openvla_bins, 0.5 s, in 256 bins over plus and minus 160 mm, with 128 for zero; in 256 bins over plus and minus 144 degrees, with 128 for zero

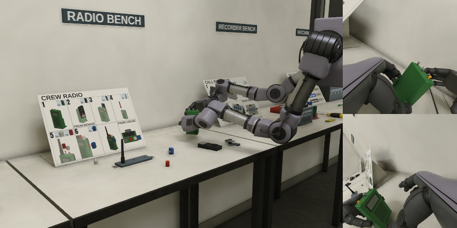R 137 0 1717, -24 65 -72, -96 -4 28, 96, tips 15 -12 123, 26 105 124, 5 106 125, -16 106 122, -40 102 103. L 107 49 1626, 25 25 94, 96 5 -27, 54, tips 15 -13 124, 24 -81 125, 5 -82 125, -12 -42 56, -28 -39 51. Base. Camera 1229, -1 -98 -19

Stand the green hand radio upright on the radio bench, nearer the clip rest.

128 128 128 128 128 128 255 128 128 128 128 128 128 128 128 128 128 128 128 128 128 128 129 133 130 128 128 128 105 128 128 128 128 128 128 128 128 128 128 128 128 128 128 128 128 128 128
